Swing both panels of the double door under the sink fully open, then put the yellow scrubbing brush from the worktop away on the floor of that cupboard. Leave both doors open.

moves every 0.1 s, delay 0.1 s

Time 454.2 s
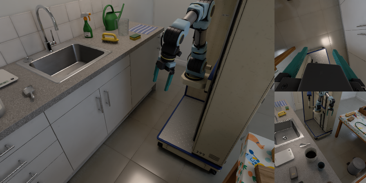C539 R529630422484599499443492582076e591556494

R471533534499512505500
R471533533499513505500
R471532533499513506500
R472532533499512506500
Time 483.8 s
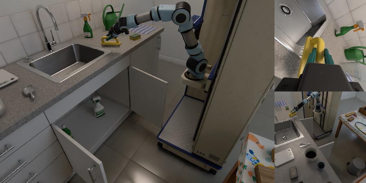C539 R443620561440557556504432573023e564563504

R506504445500494500500
R506502444500494500500
R508502445499493499500
R510502444499493499500
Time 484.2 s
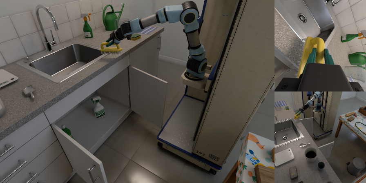C539 R446622537435557550497432573023e572561497

R510502445500494500500
R509502445500494500500
R508502447500494500500
R507502451500494500500
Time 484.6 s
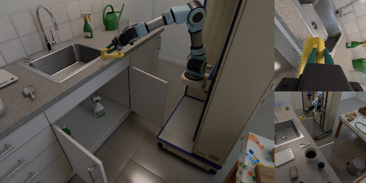C539 R450623512431558544490432573023e579560493

R505503455500495500500
R505502464500496500500
R504501473500497500500
R502500486500498500500
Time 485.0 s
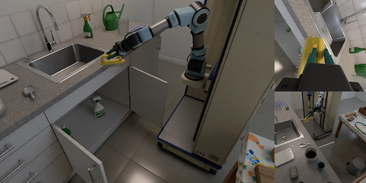C539 R453625494428557539485432572023e582560488

hold
R501499500
hold
hold
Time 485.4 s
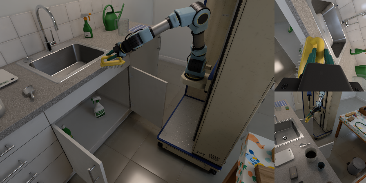C539 R453625492427557538484432572023e583560488

R500501501
R500506501e499507503
R500512501e500514503
R500516500e500519502
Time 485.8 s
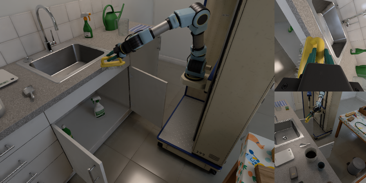C539 R453627492428557538484432572023e582561488

R500520500e500520500
R501525501e499521498
R501524500e500521498
R500520500e500521500
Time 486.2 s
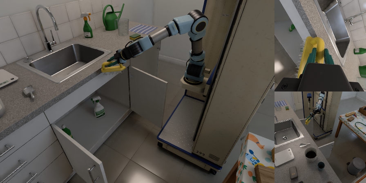C539 R453637492427557538484432572023e582570488

R500520500e500521500
R501521501e500521500
R501519500e501520501
R500519500e500520501
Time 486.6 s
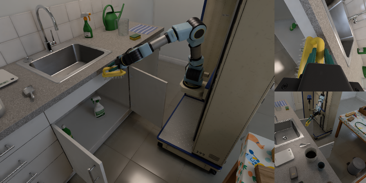C539 R453647492427557538484432572023e582579487

R500519500e500520500
R500519501e500520500
R501518501e501520500
R501519500e501520500
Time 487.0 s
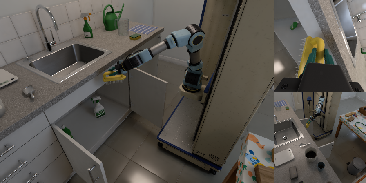C539 R453656492427557538484432572023e582588488

R500519500e500520500
R500519500e500520500
R500519500e500520501
R501519500e500520501
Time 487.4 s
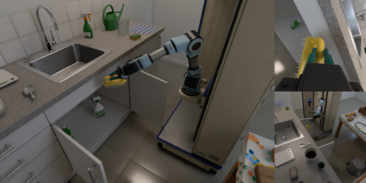C539 R453664492427557538484432572023e582597488

R501519501e501520500
R500520501e500520500
R500519500e500520500
R500517500e501520501
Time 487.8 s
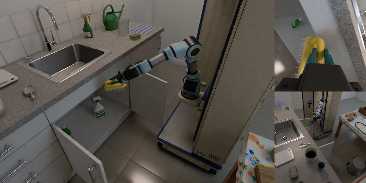C539 R453674492427557538484432572023e582606488

R501513500e502519503
R501508500e502513502
Re500506501
R500500501
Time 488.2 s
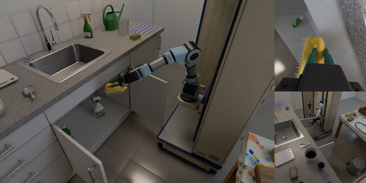C539 R453679492427557538484432572023e583614488

hold
hold
hold
R498513502
R495528503500501500500
